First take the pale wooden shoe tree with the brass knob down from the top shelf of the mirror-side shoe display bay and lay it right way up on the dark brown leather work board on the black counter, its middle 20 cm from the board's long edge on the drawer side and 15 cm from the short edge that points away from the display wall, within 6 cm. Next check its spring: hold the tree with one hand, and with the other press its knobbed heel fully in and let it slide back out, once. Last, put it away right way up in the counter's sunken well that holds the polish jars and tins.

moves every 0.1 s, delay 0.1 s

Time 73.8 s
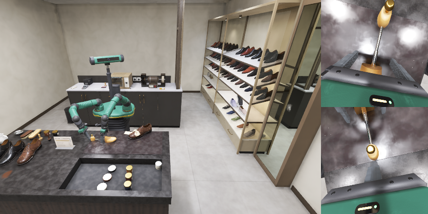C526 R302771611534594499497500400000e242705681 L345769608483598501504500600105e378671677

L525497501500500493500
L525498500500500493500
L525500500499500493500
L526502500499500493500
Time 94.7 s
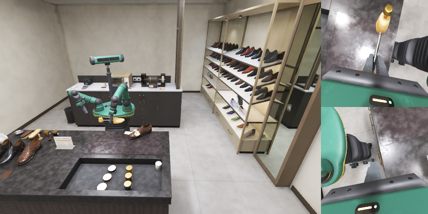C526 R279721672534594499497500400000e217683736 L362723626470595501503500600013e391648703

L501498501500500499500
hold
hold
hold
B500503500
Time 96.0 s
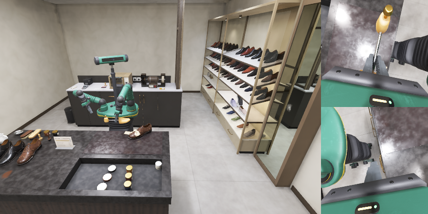C526 R296721672534594499497500400000e235682735 L380723626470596501503500600013e408648703

B499550501
B499554501
B498558501
B498561501
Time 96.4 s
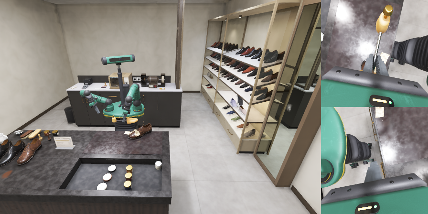C526 R318721672535594499497500400000e257682735 L402723625471596501503500600013e431648703

B499564501
B498566501
B498568501
B498570502
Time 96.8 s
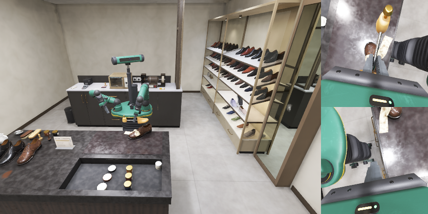C526 R351721671534594499498500400000e293683734 L435723626470595501502500600013e467648703

B498571502
B498571501
B498571501
B498571501
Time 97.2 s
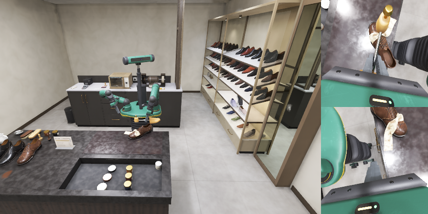C526 R380721671534594499498500400000e317683734 L464723626470595500502500600013e491648703

B499570501
B499569501
B498567502
B498564502
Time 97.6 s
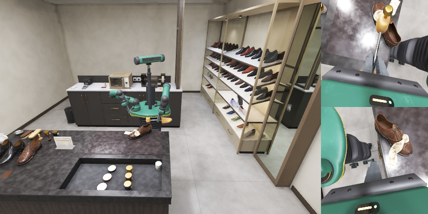C526 R412721671534594499498500400000e349683734 L496723626470595500502500600013e523648704

B498561501
B498558501
B499555501
B499551501
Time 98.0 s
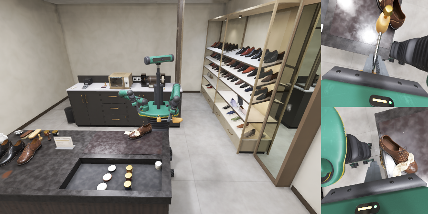C526 R440721672534594500499500400000e377683734 L525723627470595500501500600013e551648704

B499546501
B499541501
B499537500
B499532500
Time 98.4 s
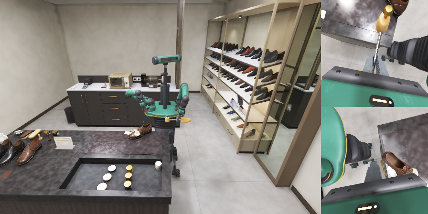C526 R462721671534594500499500400000e398683734 L547723627470595500501500600013e572648705

B499526501
B500520501
B500515500
B500509500
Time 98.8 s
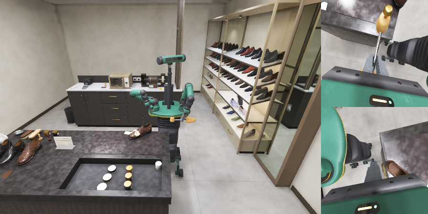C526 R475721672534594500499500400000e410683734 L559723627470595500501500600013e585648705

B500504500
B500503496
B500506491
B500511484
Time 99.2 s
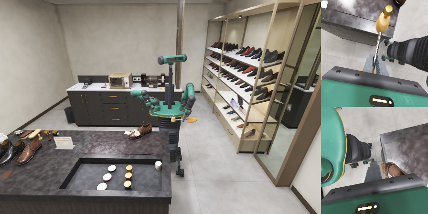C526 R476721672534594500499500400000e413683734 L561723627470595500501500600013e587648705

B500516477
B500521471
B501525465
B501529459
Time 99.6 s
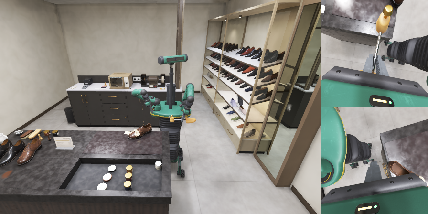C526 R477721677534594497491500400000e421683745 L557723625471596503509500600013e592648699

B501532454
B502536449
B502540443
B502543438
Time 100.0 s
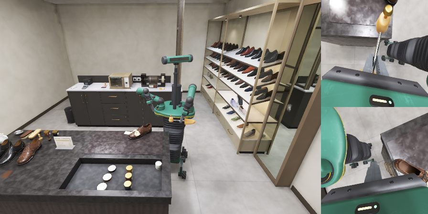C526 R481721685533594492476500403000e437683762 L553723621471596507524500597013e598648689

B503546434
B503549431
B503551427
B504553424
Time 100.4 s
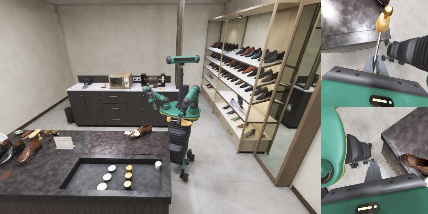C526 R487721693531594486458500409000e455683775 L546723618473596512541500591013e602648678

B504555422
B504556421
B504557419
B504557418
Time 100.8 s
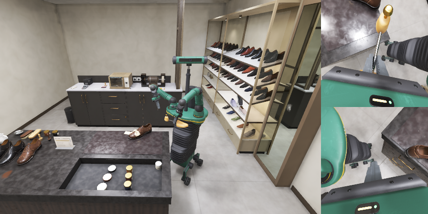C526 R497721703527594478438500422000e485683790 L536723616477596518562500578013e605649660

B505557418
B505557419
B504557420
B504556421
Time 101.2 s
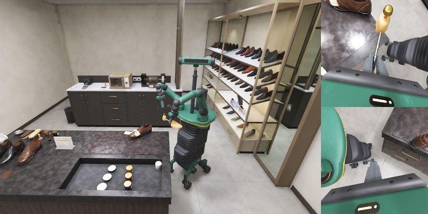C526 R511721711520594472418500443000e530683798 L524723616483596524582500557013e602649637

B504554422
B504552425
B503551428
B503548431
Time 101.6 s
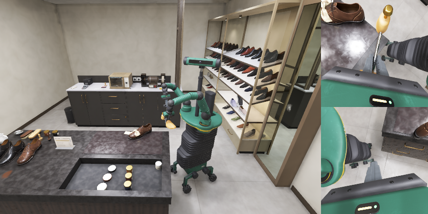C526 R523721713513594468408500461000e555683796 L516723618488595527592500539013e597648624

B503545435
B502542440
B502539445
B502536450
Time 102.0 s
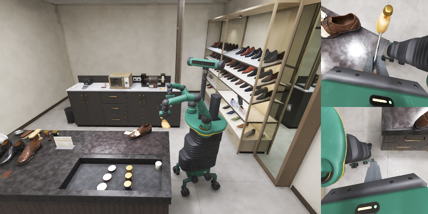C526 R535721714506594466402500481000e583683788 L508723622494595529598500519013e589648612

B501532455
B501528460
B501523466
B500519473
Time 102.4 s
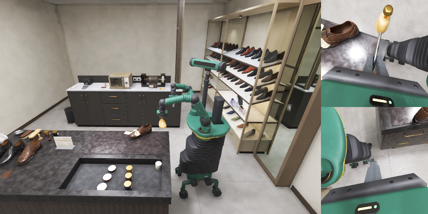C526 R543721712501594466400500495000e602683779 L503723625499595530600500505013e582648603

B500515480
B500510486
B500505492
B500503497
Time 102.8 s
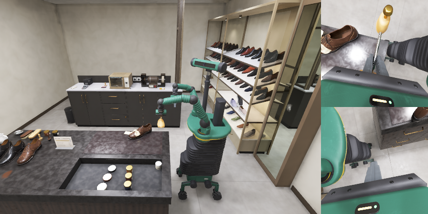C526 R547721711499594466400500502000e610683774 L501723627501595530600500498013e579648600

B500508500
B500516501
B500525501
B500534500
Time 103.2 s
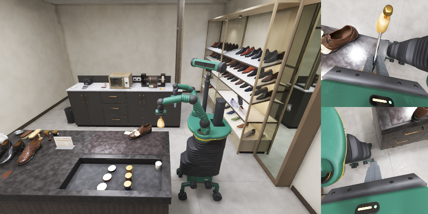C526 R547721710499594465400500503000e610683770 L501723626501596529600500498013e578648596

B500543500
B500549500
B500554500
B500559500
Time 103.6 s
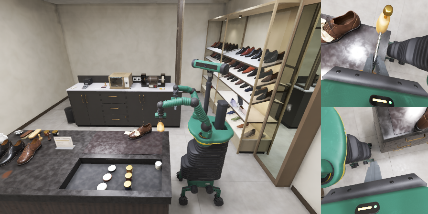C526 R547721686499594466400500502000e609682745 L501723602501595530600500498013e578648571

B500563500
B500565501
B500567501
B500567500
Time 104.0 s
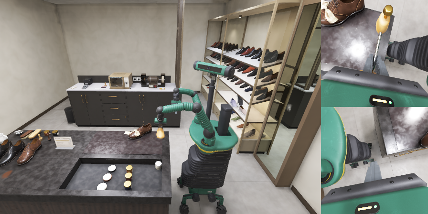C526 R546721662499594466400500502000e609682724 L500723578501596530600500498013e577648550

B500566500
B500564500
B500560500
B500555500
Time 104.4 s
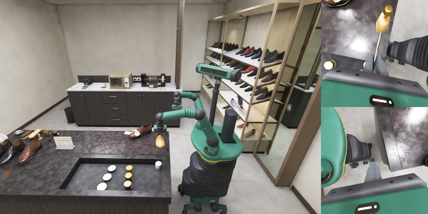C526 R545721628499594466400500502000e608683688 L499723544501595530600500498013e577648514

B500549500
B500543500
B500535500
B500527500
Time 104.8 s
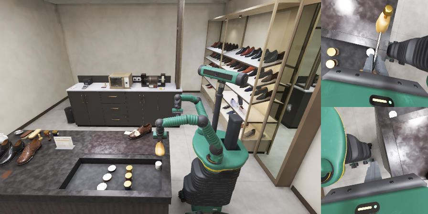C526 R545721606499594466400500502000e608683668 L499723522501595530600500498013e576648494

B500518501
B500509501
hold
hold
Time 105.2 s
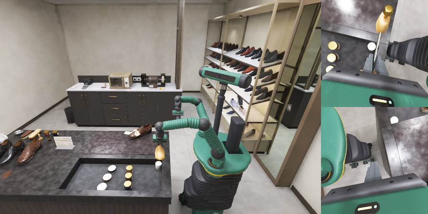C526 R544721599499594466400500502000e608683663 L499723515501595530600500498013e576648489

hold
hold
hold
hold
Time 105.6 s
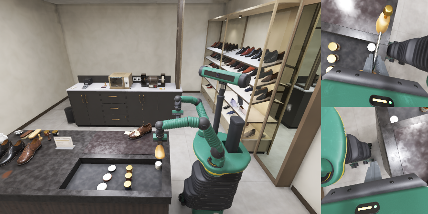C526 R544721601499594466400500502000e607683663 L499723517501596529600500498013e576648489

hold
hold
hold
L497500497
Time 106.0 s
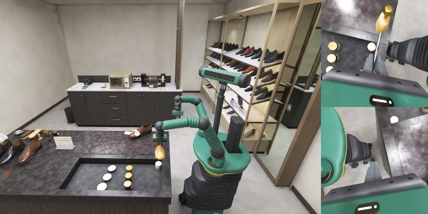C526 R544721601499594466400500502000e607683663 L499723517501595530600500498013e576648489

L491503494
L484508490
L479511487
L476515485
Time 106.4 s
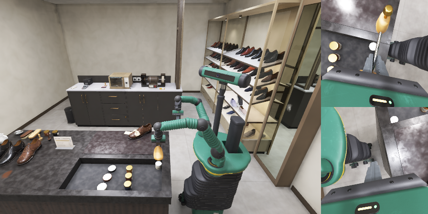C526 R545721601499594466400500502000e607683663 L494726514501596530600500498013e569653487

L474517485
L475519485
L477520485
L479520487
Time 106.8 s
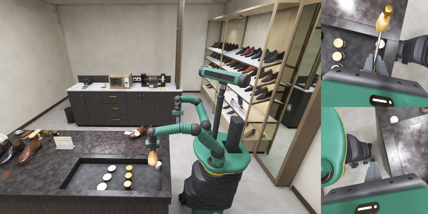C526 R544721601499594466400500502000e608683663 L484733509501595530600499498013e561660486

L482522490500500500500
L485523491
L487524492
L490525493
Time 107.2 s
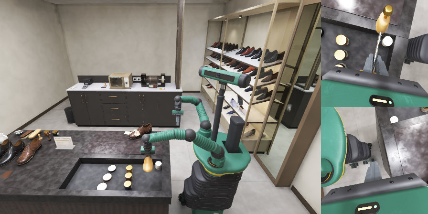C526 R544721601499594466400500502000e608683663 L475744504502595530600499497013e552670484

L492526495
L493527496
L494529497
L496528497
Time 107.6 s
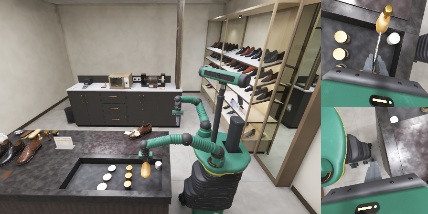C526 R544721601499594466400500502000e608683663 L470756502502595530600499497013e547678483

L498525498
L501519499
L502512499
L502504499
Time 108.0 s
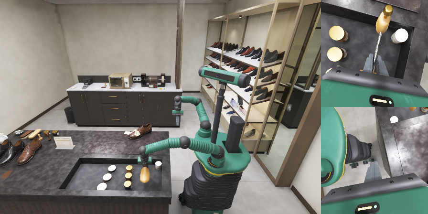C526 R544721601499594466400500502000e608683663 L469768502502595530600499497013e544683482

L502500499
hold
hold
hold
L501499499
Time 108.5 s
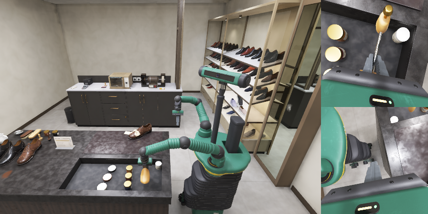C526 R544721601499594466400500502000e608683663 L469770502501595530600499498013e544684482

L502501499
L502503498
L502503498
L501503498
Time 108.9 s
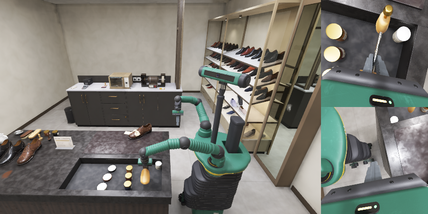C526 R544721601499594466400500502000e608683663 L469772501502595530600499498013e544684482

L501503498
L501503498
L502503498
L502503498
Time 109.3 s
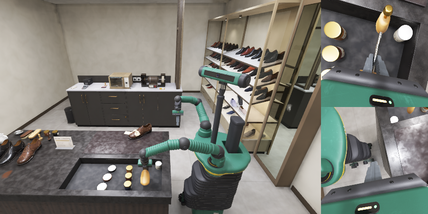C526 R544721601499594466400500502000e608683663 L469774501502595530600499498013e543686481

L502504499
L502504499
L502504499
L501503499
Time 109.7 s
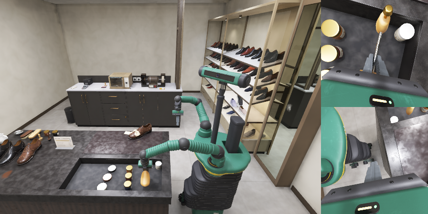C526 R544721601499594466400500502000e608683663 L469777501501595530600499498013e543686481

L501503499
L502503499
L502503500
L502503500
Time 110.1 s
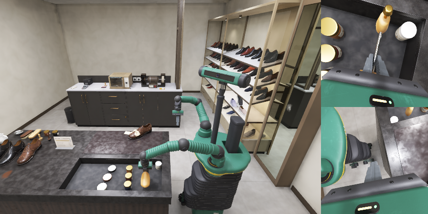C526 R544721601499594466400500502000e608683663 L469779500502595530600499498013e542688481

L502503500
L502503499
L502503499
L501504499
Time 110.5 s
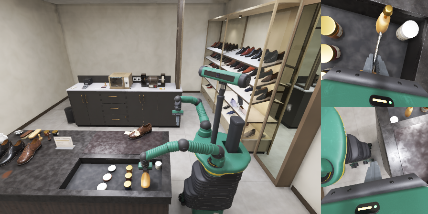C526 R544721601499594466400500502000e608683663 L469782501501595530600499498013e542689481

L501503499
L501503499
L501502499
L501502499
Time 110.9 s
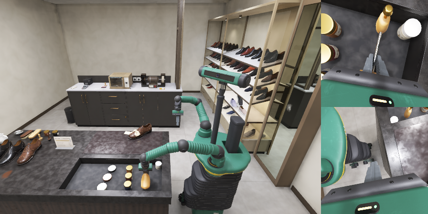C526 R544721601499594466400500502000e608683663 L469785500502595530600499498013e541690481

L501503499
L502504500
L502504500
L502504499
